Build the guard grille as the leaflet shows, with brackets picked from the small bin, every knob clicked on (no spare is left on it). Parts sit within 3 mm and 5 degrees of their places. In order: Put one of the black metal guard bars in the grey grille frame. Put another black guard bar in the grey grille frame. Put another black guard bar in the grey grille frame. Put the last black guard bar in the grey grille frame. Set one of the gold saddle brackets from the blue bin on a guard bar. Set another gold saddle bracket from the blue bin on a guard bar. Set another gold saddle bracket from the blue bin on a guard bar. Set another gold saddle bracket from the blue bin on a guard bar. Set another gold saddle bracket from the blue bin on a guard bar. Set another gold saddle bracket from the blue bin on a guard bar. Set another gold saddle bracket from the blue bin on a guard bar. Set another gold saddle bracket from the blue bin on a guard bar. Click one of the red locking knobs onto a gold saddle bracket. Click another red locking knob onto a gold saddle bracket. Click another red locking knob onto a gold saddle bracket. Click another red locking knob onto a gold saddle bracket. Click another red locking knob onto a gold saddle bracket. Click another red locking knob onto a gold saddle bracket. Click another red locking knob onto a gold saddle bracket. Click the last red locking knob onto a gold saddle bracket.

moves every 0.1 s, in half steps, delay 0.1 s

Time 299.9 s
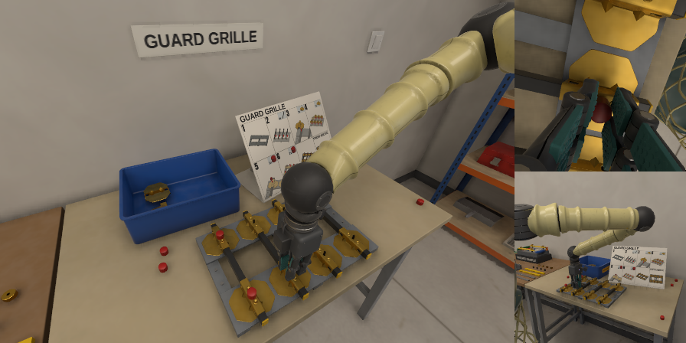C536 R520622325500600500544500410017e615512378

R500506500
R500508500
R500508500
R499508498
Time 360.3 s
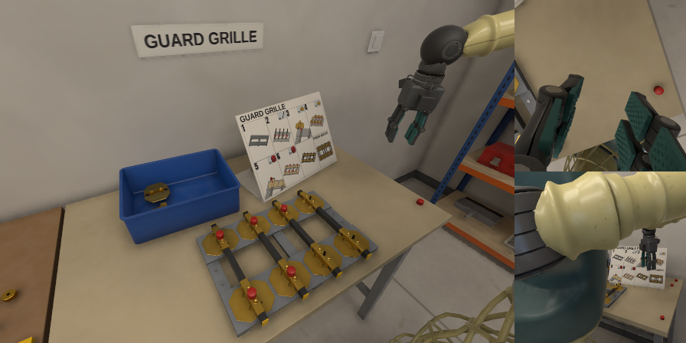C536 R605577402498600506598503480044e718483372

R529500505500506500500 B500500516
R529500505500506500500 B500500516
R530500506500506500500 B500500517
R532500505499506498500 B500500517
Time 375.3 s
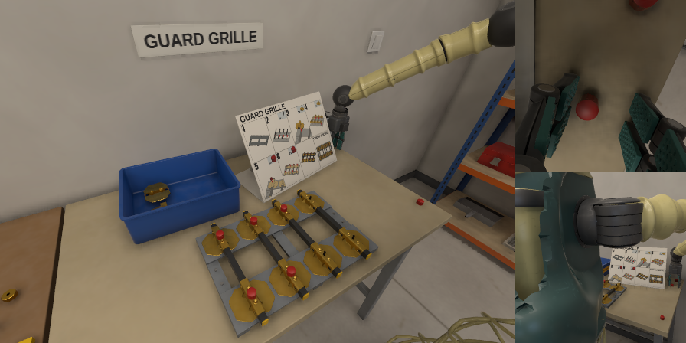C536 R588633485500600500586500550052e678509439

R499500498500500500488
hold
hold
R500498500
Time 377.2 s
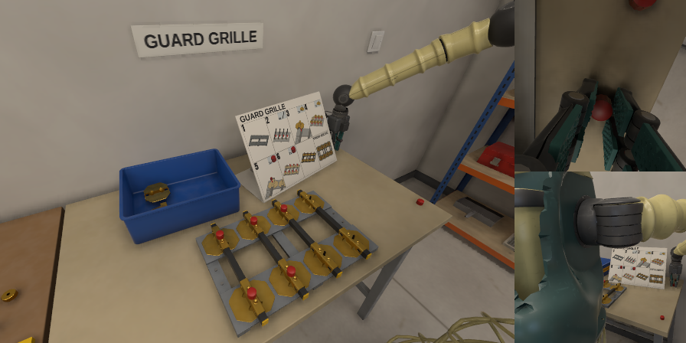C536 R589632485499600500586501550018e679509439

R511472495
R514464488
R518458481
R525456462
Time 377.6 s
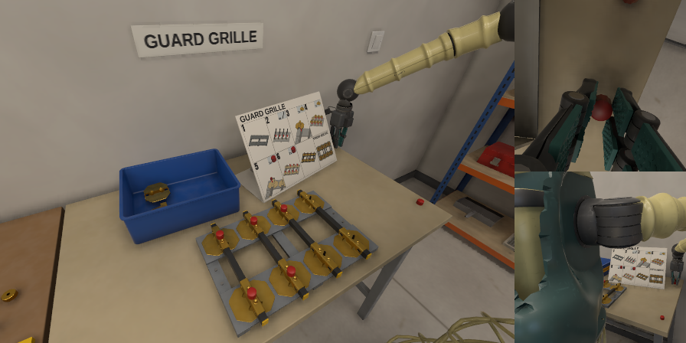C536 R592625482499600500586501550018e685504438

R531460446
R534466432499500498500
R534470425
R534474420499502498500
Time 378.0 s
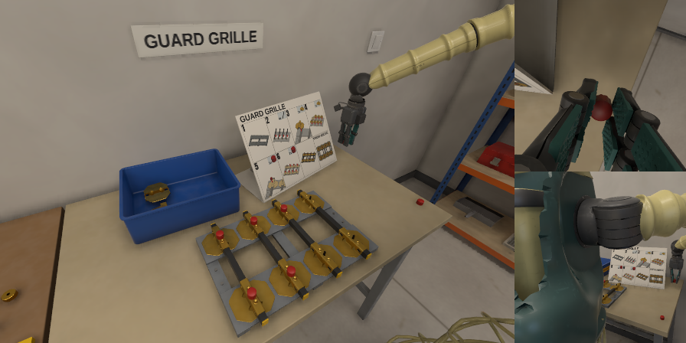C536 R600617469500600501586500550018e697498435

R530476418e557490484
R523478418
R514478424
R494482425
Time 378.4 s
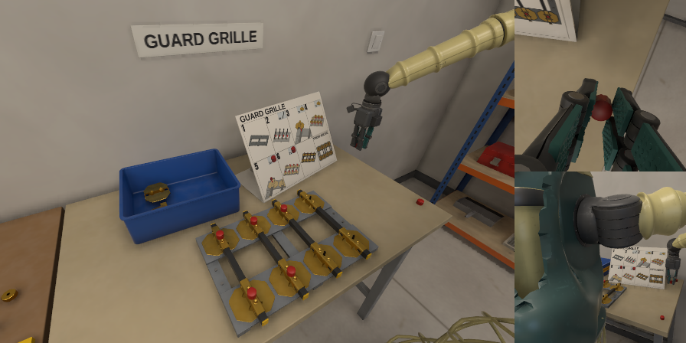C536 R605612450500600501587500549018e708495432

R472486425
R452492426
R439498430
R436500435
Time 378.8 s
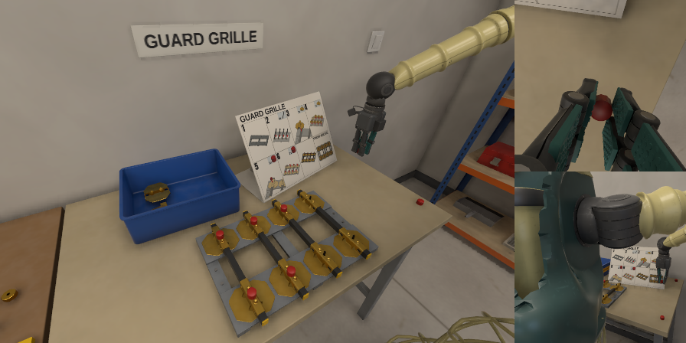C536 R594611434500600500587499550018e700493434

R437498436e438500515
R436494435
R434496433
R433496434
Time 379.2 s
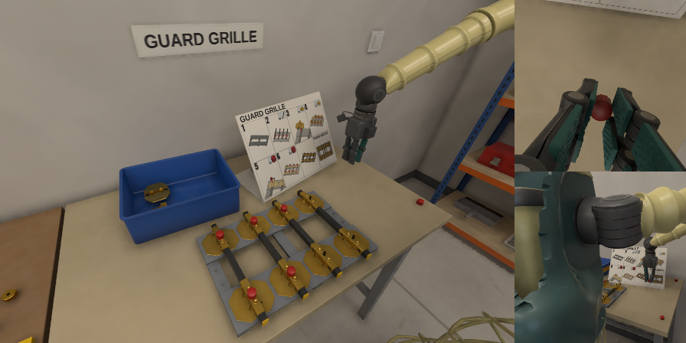C536 R582610422500600500587500549018e684492437

R433496434
R434492433e427502505
R437492434
R437496434
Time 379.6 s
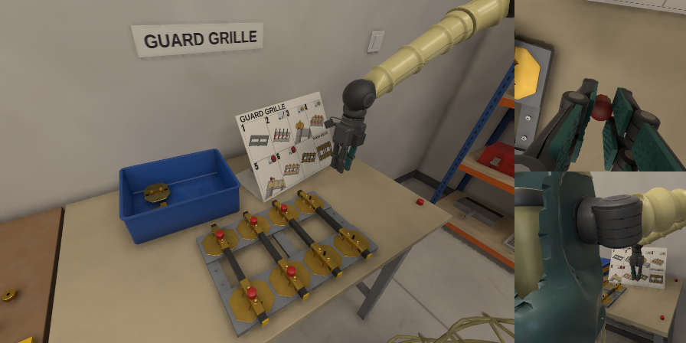C536 R566608406500600500587500549018e667491438

R437498436
R444502448
R451502463
R460506471e457514497
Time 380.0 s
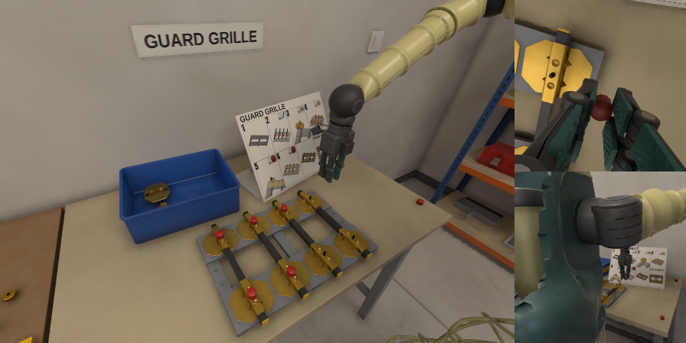C536 R555609396500600500587499550018e651491437

R464510478
R468514480
R470510484
R477510487
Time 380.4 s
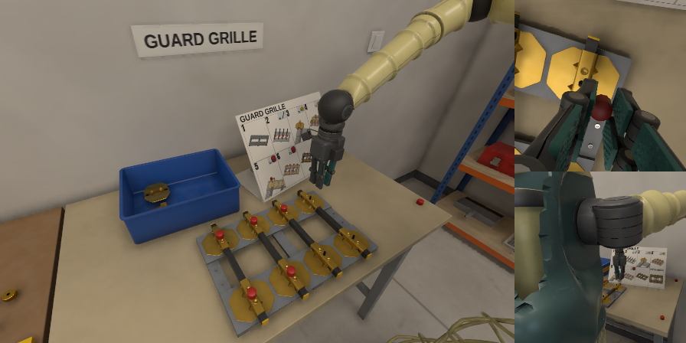C536 R547612392500600500587500549018e643494436

R481508489
R487506492
R491504494
hold
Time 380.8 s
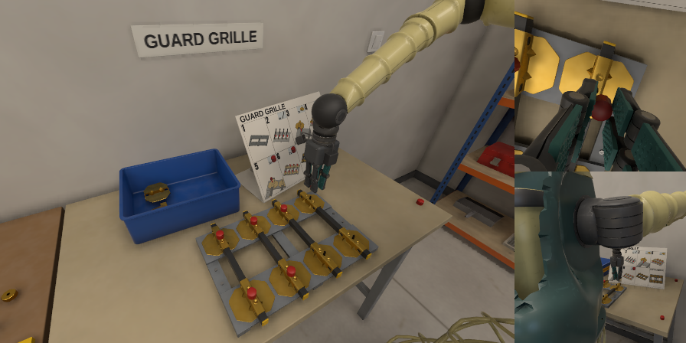C536 R545613390500600500587500550018e639495436

hold
hold
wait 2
R499502498
R499506498
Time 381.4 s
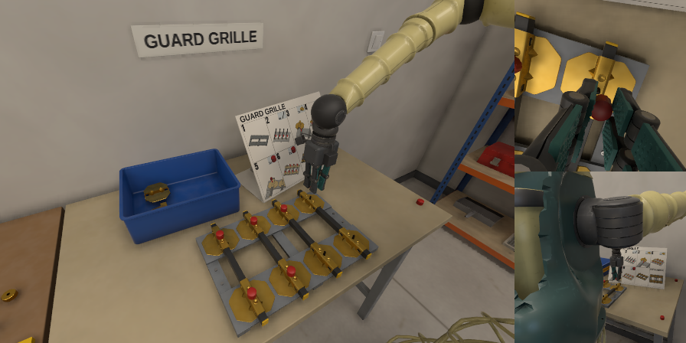C536 R545613390500600500587500550018e638495436

R501510497
R499514498
R496516498
R496514498
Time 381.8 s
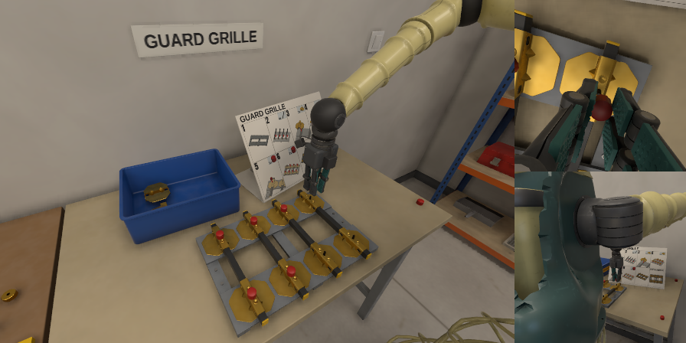C536 R545616390500600500587500549018e637497436

R499510498
R502508499
R503508501
R502510499
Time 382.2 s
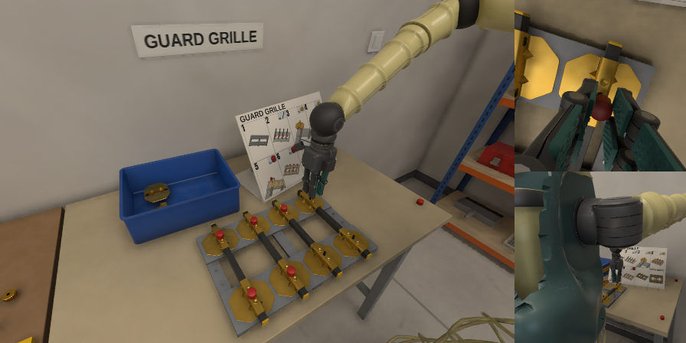C536 R545618390500600500587500549018e637498436

R499508498
R499506498
R502504499
hold
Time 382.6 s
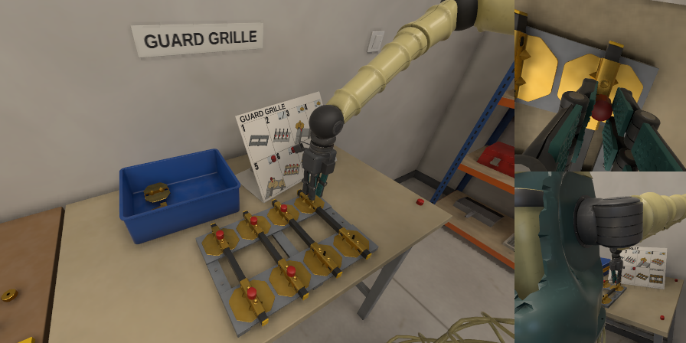C536 R545620389500600500587500550018e636499436

R500502500
hold
hold
hold
hold
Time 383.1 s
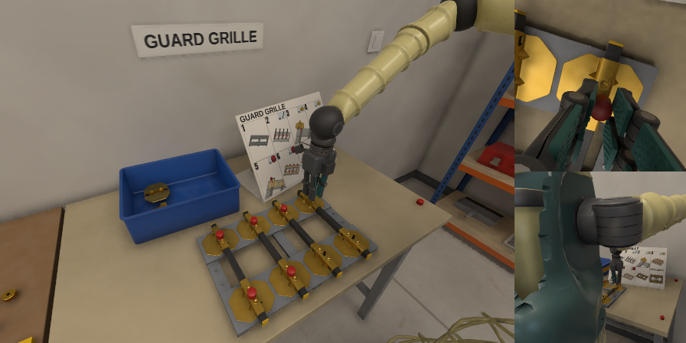C536 R545620390500600500587500550018e636500436

hold
R499502498
R499504498
R497504499
R498504501
R500506500
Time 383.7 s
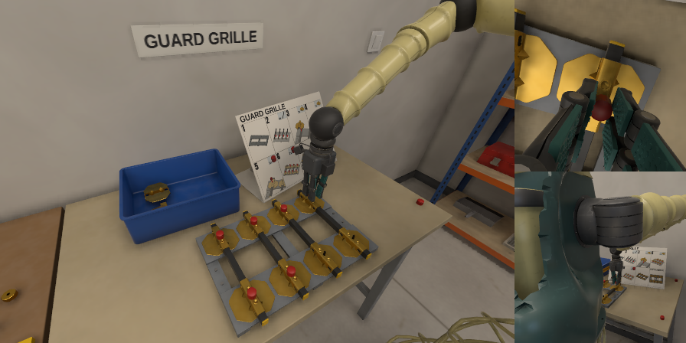C536 R544621389500600500587500550018e636500435

R500508500
R500508500
R501508497
R501506497
